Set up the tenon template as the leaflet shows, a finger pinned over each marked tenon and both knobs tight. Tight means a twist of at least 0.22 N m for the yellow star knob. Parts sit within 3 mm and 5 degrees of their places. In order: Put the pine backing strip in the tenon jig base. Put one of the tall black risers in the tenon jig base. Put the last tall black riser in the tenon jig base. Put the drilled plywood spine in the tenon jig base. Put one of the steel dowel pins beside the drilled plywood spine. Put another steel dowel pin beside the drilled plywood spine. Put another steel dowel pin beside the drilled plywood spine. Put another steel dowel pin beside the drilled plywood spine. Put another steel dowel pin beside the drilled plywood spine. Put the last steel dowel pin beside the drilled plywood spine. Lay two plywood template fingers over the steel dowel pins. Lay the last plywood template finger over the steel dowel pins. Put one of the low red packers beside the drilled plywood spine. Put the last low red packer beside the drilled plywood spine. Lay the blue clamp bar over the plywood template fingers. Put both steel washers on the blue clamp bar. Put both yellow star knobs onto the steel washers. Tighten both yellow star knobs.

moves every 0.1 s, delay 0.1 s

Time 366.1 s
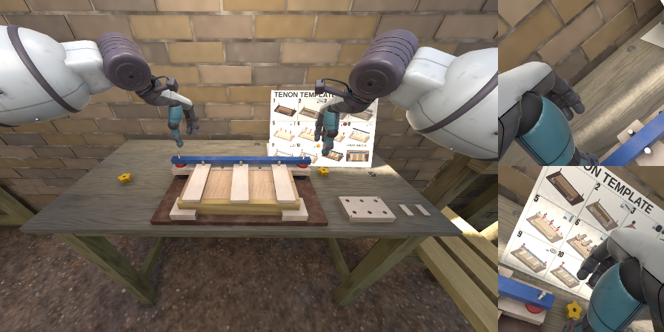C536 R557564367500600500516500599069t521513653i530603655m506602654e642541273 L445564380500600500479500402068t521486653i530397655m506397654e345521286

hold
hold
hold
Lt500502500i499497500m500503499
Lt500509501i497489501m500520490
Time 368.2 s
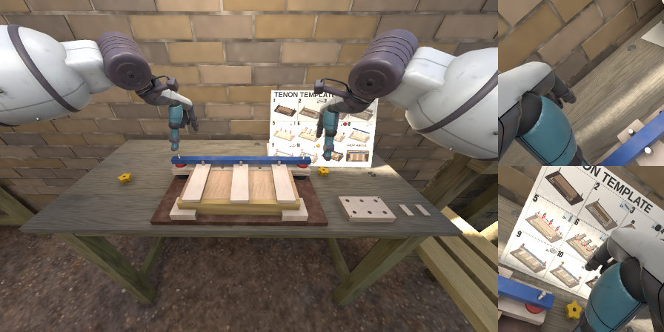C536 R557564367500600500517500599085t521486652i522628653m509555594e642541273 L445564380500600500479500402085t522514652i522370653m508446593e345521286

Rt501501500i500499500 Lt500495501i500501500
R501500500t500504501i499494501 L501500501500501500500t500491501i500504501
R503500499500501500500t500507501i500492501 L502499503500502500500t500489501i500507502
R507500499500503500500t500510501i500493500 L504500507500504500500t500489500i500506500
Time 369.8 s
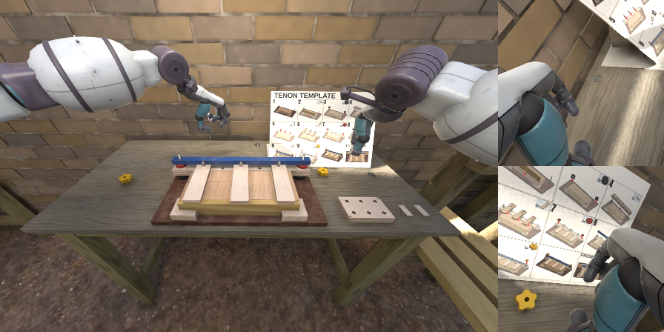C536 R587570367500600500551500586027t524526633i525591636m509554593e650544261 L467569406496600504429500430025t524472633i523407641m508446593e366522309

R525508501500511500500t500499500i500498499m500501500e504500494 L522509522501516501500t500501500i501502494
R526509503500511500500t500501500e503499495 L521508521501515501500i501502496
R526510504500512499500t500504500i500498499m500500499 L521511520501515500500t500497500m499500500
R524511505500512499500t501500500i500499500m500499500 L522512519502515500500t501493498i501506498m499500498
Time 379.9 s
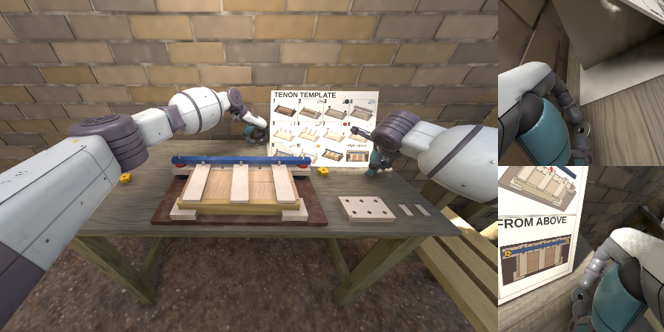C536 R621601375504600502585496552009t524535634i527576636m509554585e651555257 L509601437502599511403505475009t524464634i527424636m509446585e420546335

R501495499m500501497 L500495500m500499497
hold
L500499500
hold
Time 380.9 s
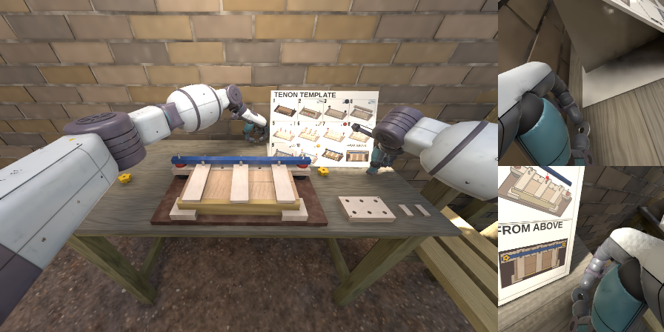C536 R620598374504600502585496552010t524535634i527576636m509555582e651554257 L508599436502599511403505475009t524464633i527424636m509445582e418545335

R489486495 L483493492
R486483494e499491503 L479491489e474493493
R484481494 L475489488e470492492
R482481494 L473489486e469493490
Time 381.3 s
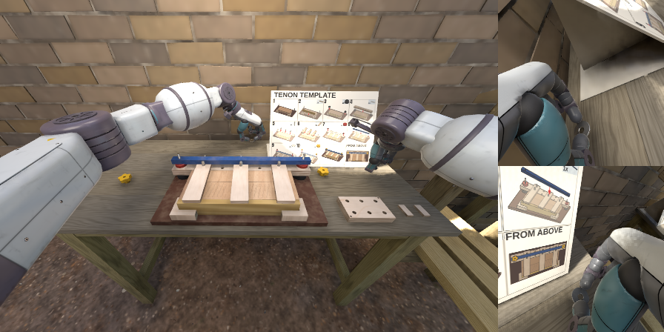C536 R615592372504600503585495552010t524535634i527576636m509555582e650551258 L500595433502599511403505475009t524464633i527424636m509445582e407543332

R479484494499498500500 L473491484499499500500e467495489
R478482495499496500500 L474487484500498500500
R477486494499493500500 L475489482499495500500
R477485496500491500500 L477486482499492500500
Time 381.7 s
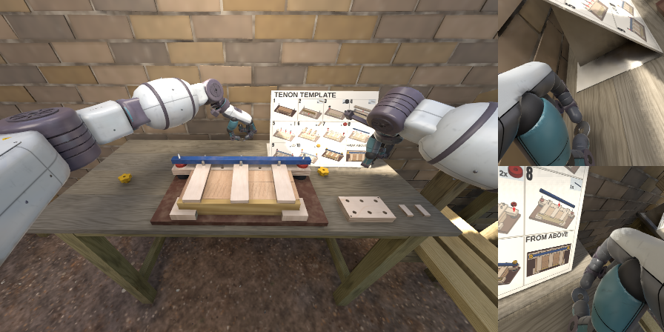C536 R606585369504600502582495557010t524535634i527576636m509555582e649549261 L489591426502599511404505471009t524464633i527424636m509445582e393540327

R477487496500490500500 L478487481499490500500
R479489497500489500500e500493500 L479487481500488500500
R480490497500489501500 L480489481500487499500
R480491497500488501500 L481490482500487499500
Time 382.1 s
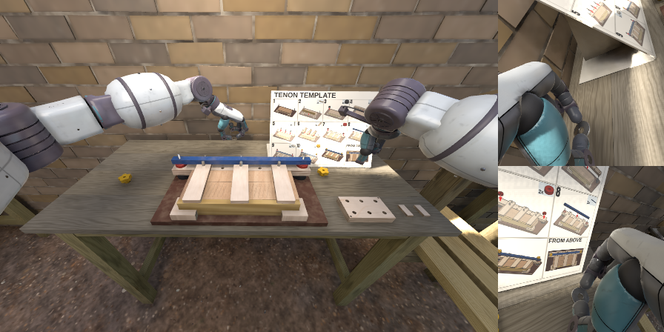C536 R597581369504600503572495569010t524535634i527576636m509555582e649548261 L480586418500599512410505456009t524464633i527424636m509445582e379536320

R480492497499488500500 L482492483499488500500
R481492498500489500500 L483492483499488500500e478486484
R481493498500489501500 L483491482499487500500
R481494498500489501500 L482490481500487500500
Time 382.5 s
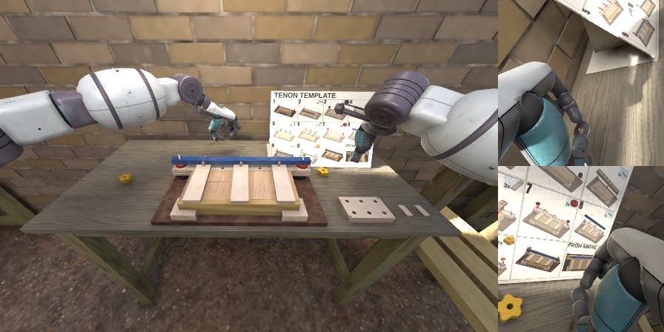C536 R588577367503600503560495580010t524535634i527576636m509555582e649547261 L472583411498599511420505440009t524464633i527424636m509445582e369530312

R480492499500488500500e499495502 L482488481500487500500
R478492500500488500500e498494503 L481488482500487501500
R478491501500489501500e498495504 L481489482499487501500
R478492500500489501500 L482490482499487500500
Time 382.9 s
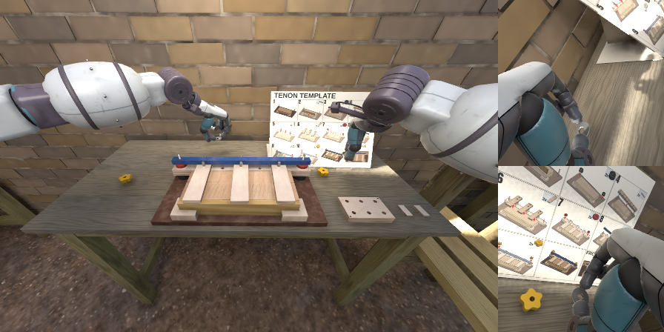C536 R580574368502600504546495589010t524535634i527576636m509555582e648546263 L464578403496599511433505426009t524464633i527424636m509445582e361527305

R479493500500489500500 L482491482500487500500
R478492500500488500500 L483488483500487500500
R478492500500488501500 L484488482500487501500
R479493500500489501500 L485489482499487501500
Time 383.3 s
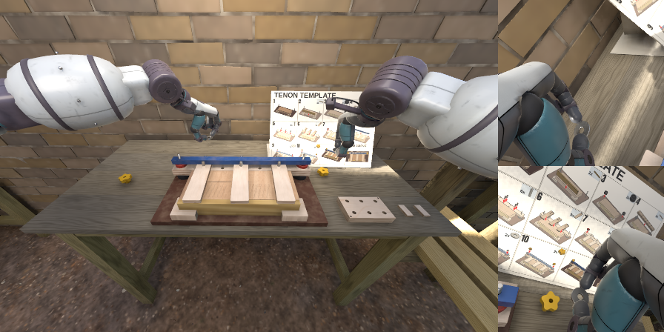C536 R570571367502600504530496595010t524535634i527576636m509555582e647545266 L457574396495599510448505415009t524464633i527424636m509445582e355525299

R479495501500489500500 L485490482499487500500
R478496501500489500500 L483492481499487500500e489495486
R478497501500488501500 L481494479500487501500e488496485
R478497501500488501500 L480495478500487501500e487496483
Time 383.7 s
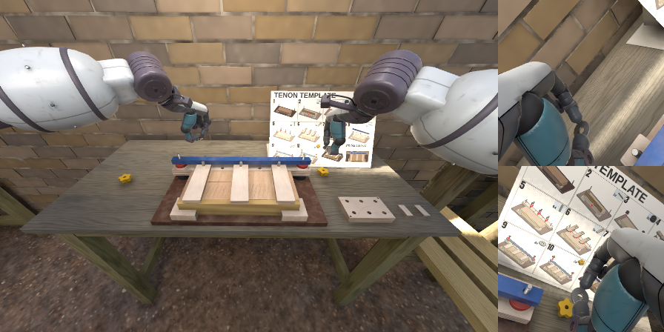C536 R561569368501600504515496599010t524535634i527576636m509555582e645545269 L450570388493599508465505406009t524464633i527424636m509445582e350524293

R479499501500489500500e496499506 L480497477500488501500
R480502501500489500500 L478500477499488501500
R481502503500489501500 L479502479499490500500
R482507503500490501500 L481505480499491500500
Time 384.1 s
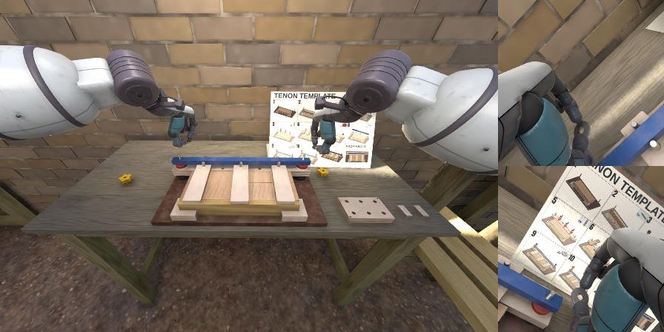C536 R553570369500600504498496600010t524535634i527576636m509555582e642546272 L441570378492599507482505402009t524464633i527424636m509445582e344525285

R484507503500494500500 L487505482499494501500
R486508502500497500500 L493506484499497501500
R490508501 L497508488
R494509500 L499509492500499500500
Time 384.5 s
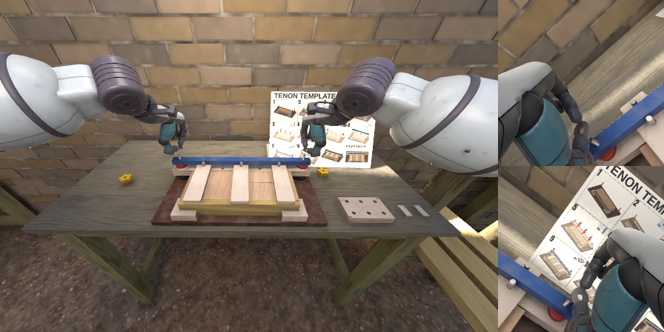C536 R547573370500600504492496600010t524535634i527576636m509555582e640548275 L437573372491599506487505401009t524464633i527424636m509445582e340527280

R498507500 L500508496t500497499i500505497m500499499
R500505500 L500506499
L500504500
hold
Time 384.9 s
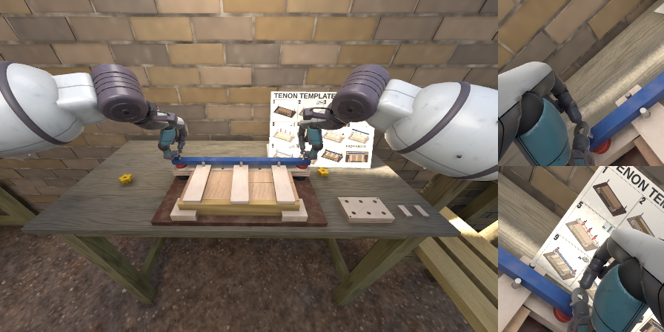C536 R546575370500600504492496600010t524535634i527576636m509555582e640549275 L437575371491599506488505401010t524465634i526424635m509445581e340528280

hold
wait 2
R500502500
R500503500 L500501500
R501503500 L500502500
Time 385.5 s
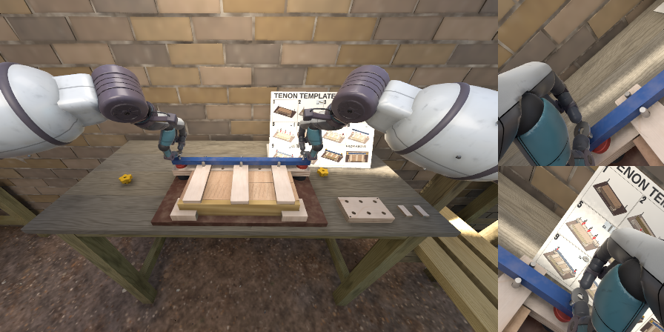C536 R546576370500600504492496600010t524535634i527576636m509555582e640549275 L437576371491599506488505401010t524465634i526424635m509444581e340528280

R501503500 L499502500
hold
hold
hold
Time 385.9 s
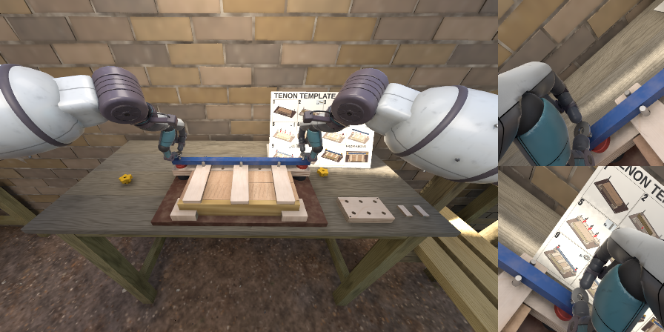C536 R547577370500600504492496600010t524535634i527576636m509555582e640550274 L437576371491599506488505401010t524465634i526424635m509444581e340528280

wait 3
R500500499
Rt501504498m500501499 L501501500
hold
L500502500
hold
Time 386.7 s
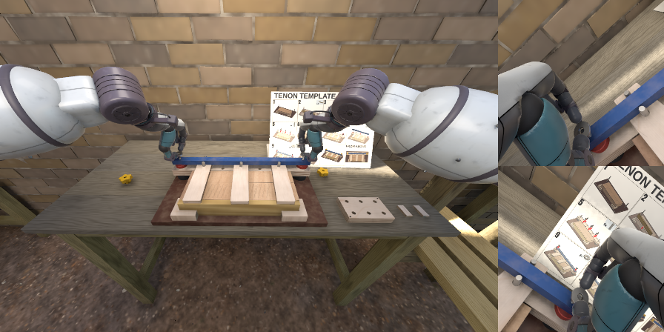C536 R547577369500600504492496600010t525535634i527576636m509556581e640550274 L437576371491599506488505401010t524465634i526424635m509444581e340528280

L500501500
R500501500 L500501500
R500502500 L500502500
R500502500 L500503500
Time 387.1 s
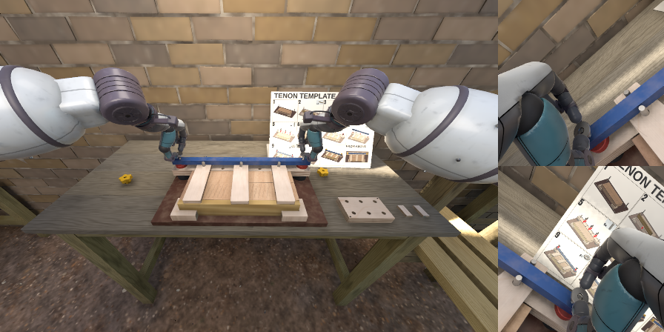C536 R547577369500600504492496600010t525535634i527576636m509556581e640550274 L437577371491599506488505401010t524465634i526424635m509444581e340528280

R500500500 L500500500
hold
hold
hold
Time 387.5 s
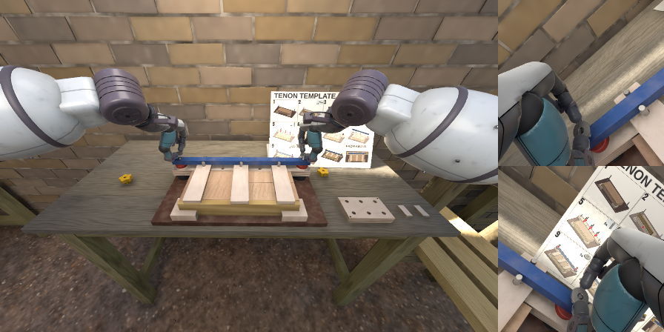C536 R547577369500600504492496600010t525535634i527576636m509556581e640550274 L437577371491599506488505401010t524465634i526424635m509444581e340528280

hold
hold
hold
L501500500
hold
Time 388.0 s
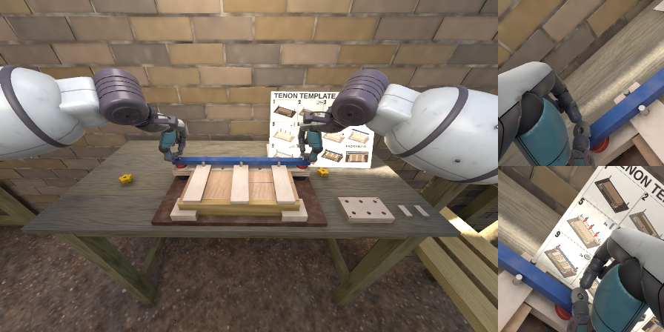C536 R547577369500600504492496600010t525535634i527576636m509556581e640550274 L437577371491599506488505401010t524465634i526424635m509444581e340528280

L501500501
R500499499 Lt501496498i501504499
R500500500 L500501500
hold
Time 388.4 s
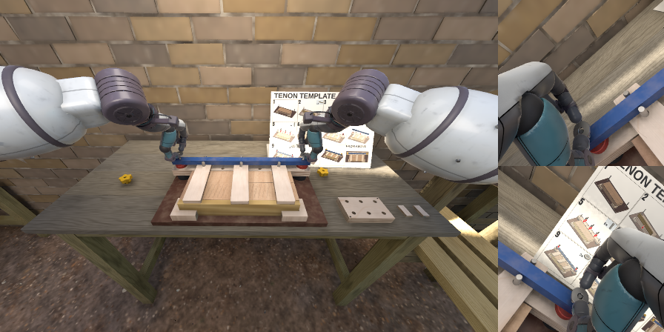C536 R547577369500600504492496600010t525536633i527576636m509556581e640550274 L437577371491599506488505401010t525465634i527424635m509444581e340528280

R499502500
L500502500
R500502500 L500503500
R500500500 L500500500
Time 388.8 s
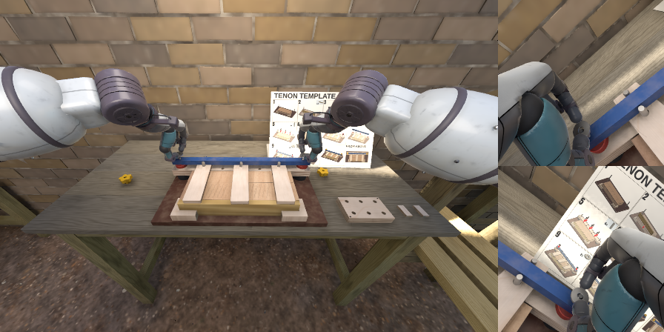C536 R547577369500600504492496600010t525536633i527576636m509556581e640550274 L437577371491599506488505401009t525464633i527424636m509444581e340529280

hold
hold
hold
hold
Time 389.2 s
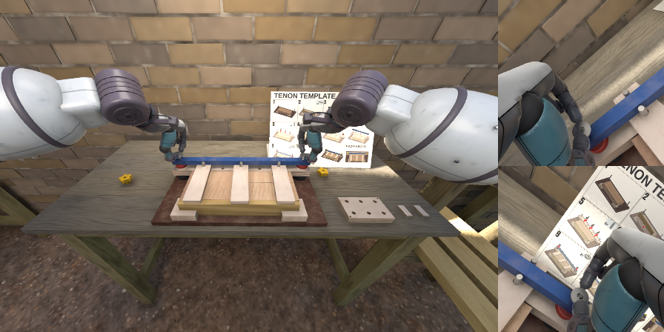C536 R547577369500600504492496600010t525536633i527576636m509556581e640550274 L437577371491599506488505401009t525464633i527424636m509444581e340529280

hold
Lt500497499i500503499
Lm500501502
R500500501 Lm500501503
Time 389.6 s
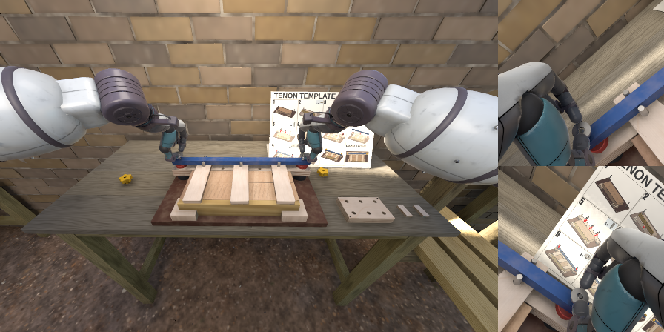C536 R547577369500600504492496600010t525536633i527576636m509556581e640550274 L437577371491599506488505401009t525464634i526424636m509445581e340529280

hold
R499501500 Lm500500502
R500502500
R500503500
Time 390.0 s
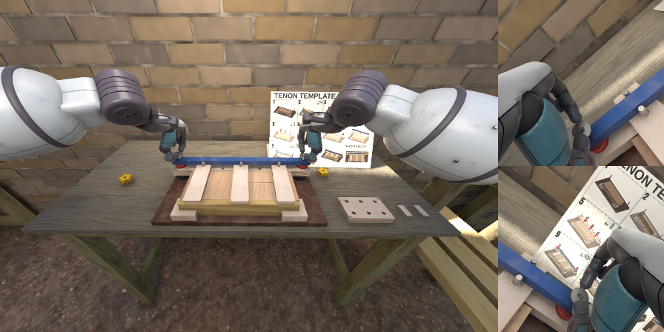C536 R547578369500600504492496600010t525536633i527576636m509556581e640550274 L437577371491599506488505401009t525464634i526424636m509445584e340529280

R500503500
R500503499
R500504500
R500504500
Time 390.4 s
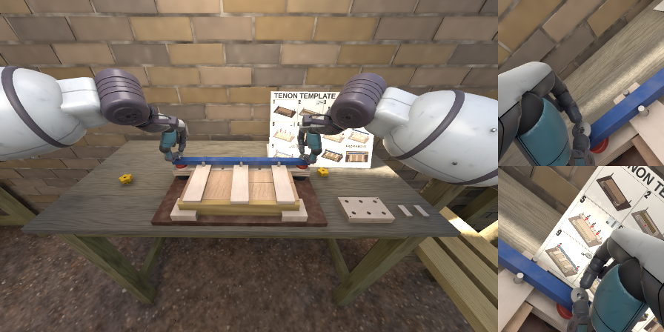C536 R547579369500600504492496600010t525536633i527576636m509556581e640551274 L437577371491599506488505401009t525464634i526424636m509445584e340529280

R500504500
R500504500
R500504500
R500503500
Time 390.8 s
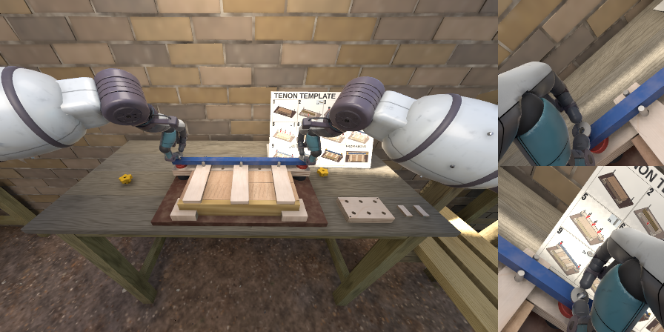C536 R547580369500600504492496600010t525536633i527576636m509556581e640552274 L437577371491599506488505401009t525464634i526424636m509445584e340529280

R500502500
R500502500
hold
hold
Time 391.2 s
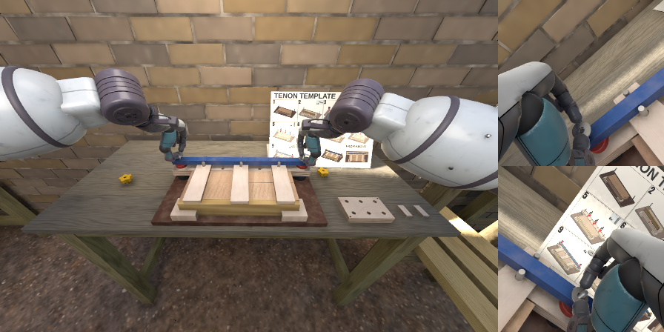C536 R547581369500600504492496600010t525536633i527576636m509556581e640552274 L437577371491599506488505401009t525464634i526424636m509445584e340529280

hold
L500499500500500498500
L499499500499500496500
L498499500498500493500
L498499500498500489500
L498500501497500486500
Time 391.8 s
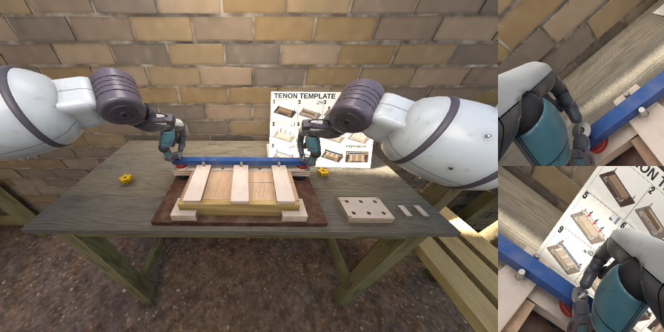C536 R547581369500600504492496600010t525536633i527576636m509556581e640552274 L437577371498600504488504401009t525464634i526424636m509445584e338530277

L497501500497500484500
L497501500497500484500
L496500500497500485500t499497499
L498501501497500488500
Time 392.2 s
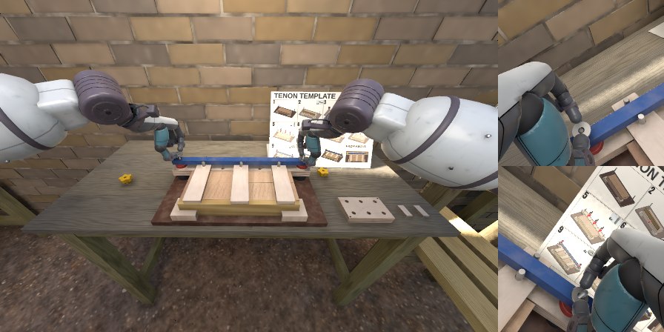C536 R547581369500600504492496600010t525536633i527576636m509556581e640552274 L437577371519598500489502401009t525464634i526424636m509445584e334533270

L499501500498500490500i501504498m500500499
L500501500i501503498
hold
Li500502499m500500501
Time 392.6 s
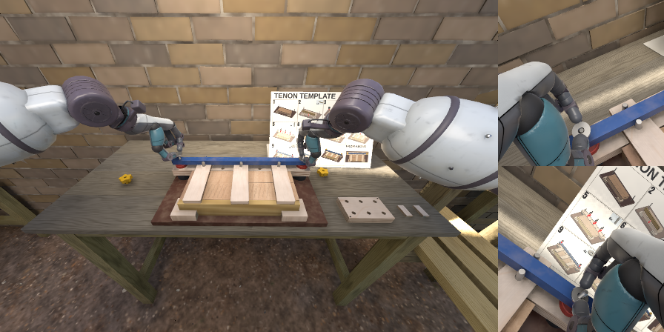C536 R547581369500600504492496600010t525536633i527576636m509556581e640552274 L437577371530595497489501401009t524464634i527424635m509445584e333534267

hold
hold
L500500501
hold
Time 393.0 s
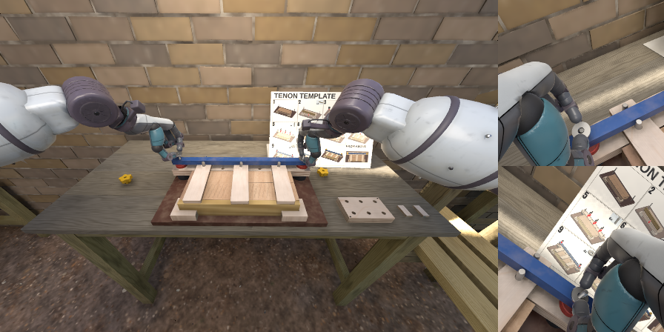C536 R547581369500600504492496600010t525536633i527576636m509556581e640552274 L437577371530595497489501401009t524464634i526424635m509445585e333534267

L501500502
L500501502
hold
L500502500
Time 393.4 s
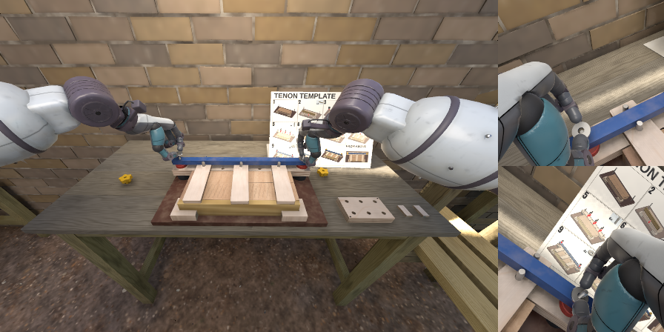C536 R547581369500600504492496600010t525536633i527576636m509556581e640552274 L437577371530595497489501401009t524464634i526424635m509445585e333534268

hold
L500502500
hold
L500502500
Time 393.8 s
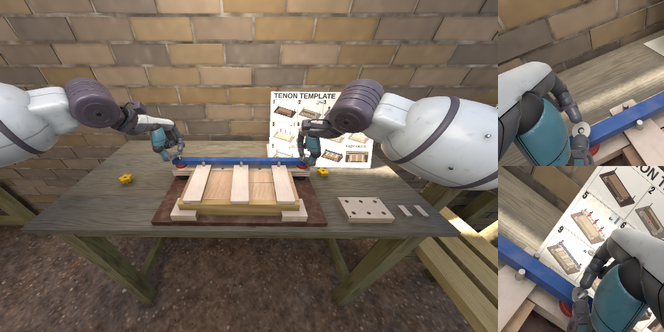C536 R547581369500600504492496600010t525536633i527576636m509556581e640552274 L437578371530595497489501401009t524464634i526424635m509445585e333534268

L500503500
L499504501
L500504501
L500504501
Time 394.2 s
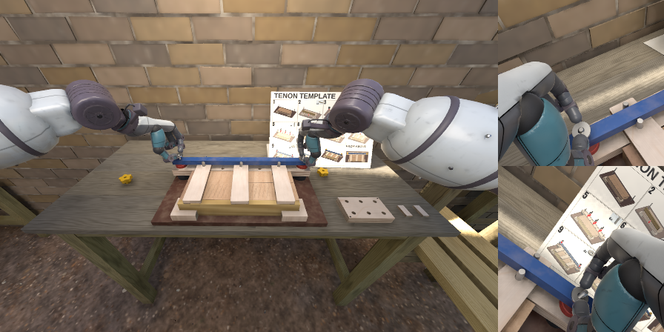C536 R547581369500600504492496600010t525536633i527576636m509556581e640552274 L437579371530595498489501401009t524464634i526424635m509445585e333534268

L500505500
Rt500503499i501495497 L500505500
L500505500
L500504500
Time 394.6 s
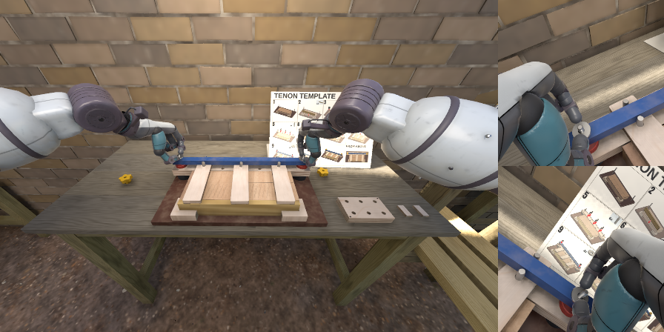C536 R547581369500600504492496600010t525536633i527576635m509556581e640552274 L437581371530595498489501401009t524464634i526424635m509445585e333535267

hold
L500502500
hold
L500500500
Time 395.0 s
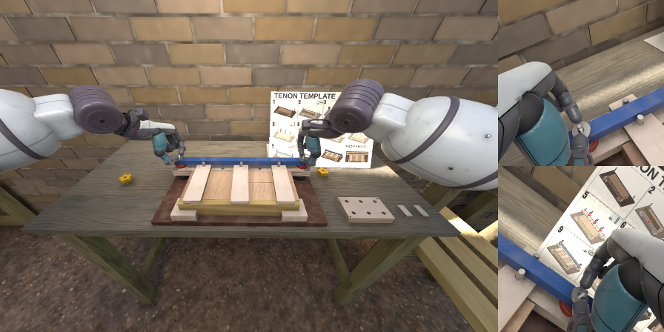C536 R547581369500600504492496600010t525536633i527576635m509556581e640552274 L437581371530595498489501401009t524464633i526424635m509445585e333535267

hold
R500500500
hold
hold
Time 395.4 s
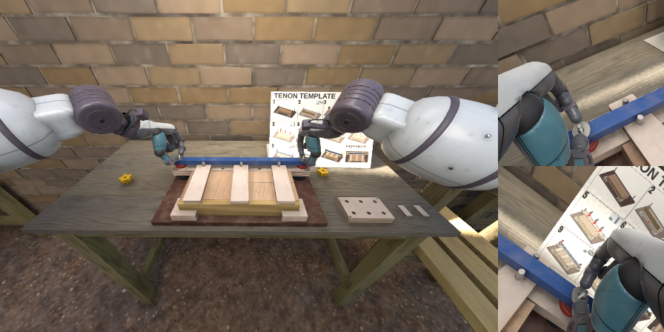C536 R547581369500600504492496600010t525536634i527576635m509556581e640552274 L437581371530595497489501401009t524464633i526424635m509445585e333535267

hold
Ri500495498 Lt501498499m500500501
Rt500501499i500498499 Lt500499500i500501500
Rt500499500i501500500 Lt500501500i500499500m500500499
Ri500501500 Lm500500499
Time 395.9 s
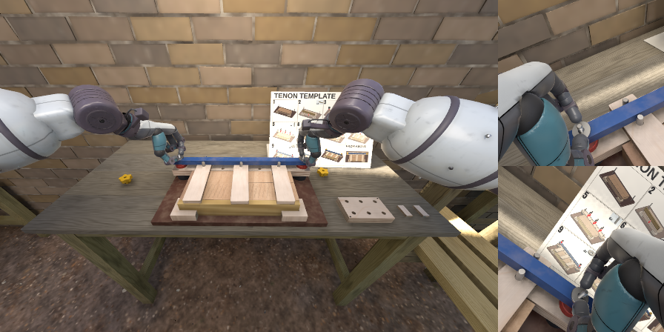C536 R547581369500600504492496600010t525535634i526576635m509556581e640552274 L437581371530595497489501401009t524464633i526424636m509445585e333535267

Lt500501500i500499500
Rt500498500i499503500m500500501 Lt500502500i500496500m500500502
Rt500496500i499507500m500499506 Lt500505500i499493500m500500505
Rt500492501i499510500m500500507 Lt501508500i499490499m500500506
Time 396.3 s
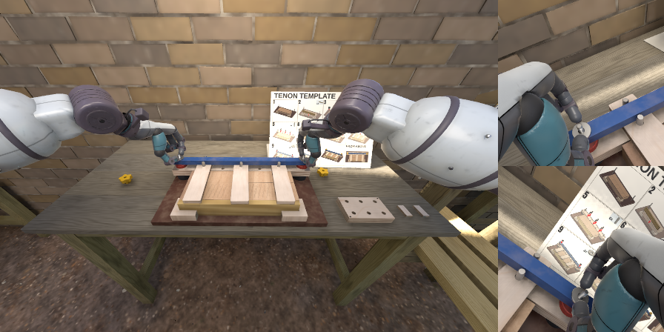C536 R547581369500600504492496600013t525534634i526578635m509556581e640552274 L437581371530595497489501401012t524466633i526421636m509445585e333535267

Rt500495500m500500507 Lt500505500i499493500m500500505
Rt499499500m500499506 Lt500501500m500500504
Rm500499505
hold
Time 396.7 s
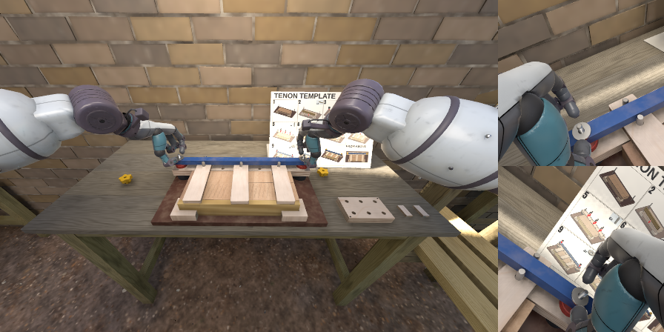C536 R547581369500600504492496600022t524528634i525587635m509554591e640552274 L437581371530595497489501401022t524471633i525413635m509446592e333535267

hold
L500499500
R500498500 L500497500
R500496500 L500492500
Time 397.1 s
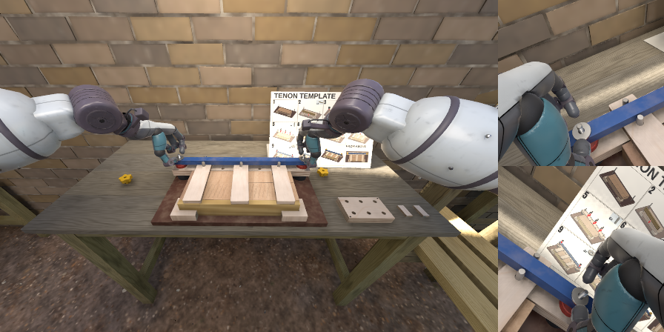C536 R547581369500600504492496600021t524529634i525587635m509554593e640552274 L437581371530595497489501401021t524471633i525413635m509446593e333535267

R500493500 L500487500
R500490500t500499500i499501500 L497482500500499501500t500504500i499496500
R500487500t501500500i499500500 L492479499500497504500t501503500i500499500
R501485500t500497500i499503500 L486481498500495506500i500497500
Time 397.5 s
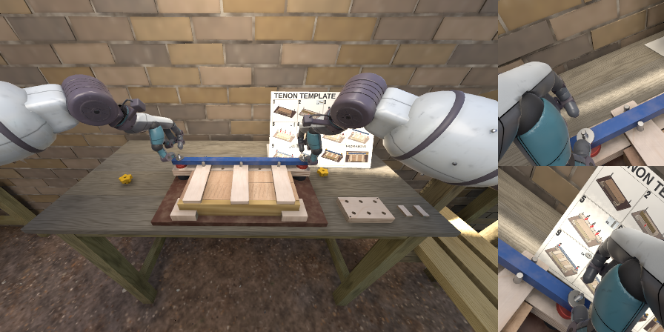C536 R547577369500600504492496600022t524529634i525588635m509554593e640551274 L435574371528596498491501400025t524473633i525411636m509446593e333534267

R505484500t500499500i500500499 L480485498500492508500t500502501i500500499
R509485501t500497500i500503500 L476491498499490509500t499503501i499496501
R512489502t500499500i500501500 L474496498499489509500t499503502i499498501
R514494502t500496499i499504500 L473500497499489509500t500502501i500497502
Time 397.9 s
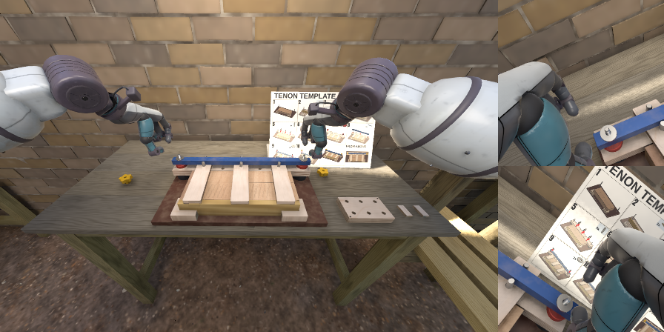C536 R550571370500600504492496600025t524527634i525590635m509554593e641549273 L426570370517599501504500400029t524476635i524408636m509446593e332533266

R516498502499499500500t500499500i499500500 L472503496499489508500t500502502i500498502
R518500502498499500500t500497501i499503501e507496491 L471503496499488508500t498503504i499497504
R519501503497499500500t500498502i500502502 L469503496498488507500t499501502i499498501
R518501504498499500500t499496504i499504504 L468503496498488506500t499501503i499498503
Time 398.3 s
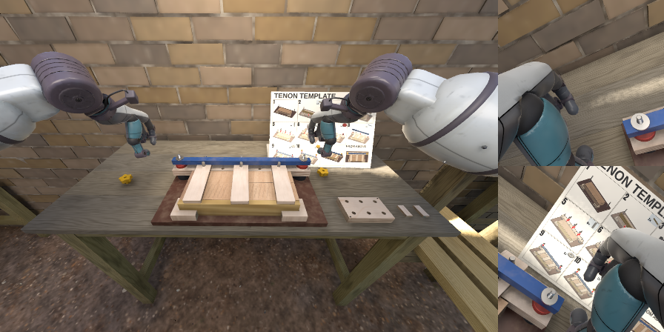C536 R557571371500600502491498600029t524524634i524593636m509554593e644547270 L413571369507600501521500402033t522479638i524405639m509446593e331533263

R517503503498499500500t498497504i499503505 L468504496499488506500t500501502
R517504503499499499500i499502504 L468505497499488505500
R518505503499499500500t499499502 L468506498499489504500
R515507502500499500500t500499502 L469509498499490502500
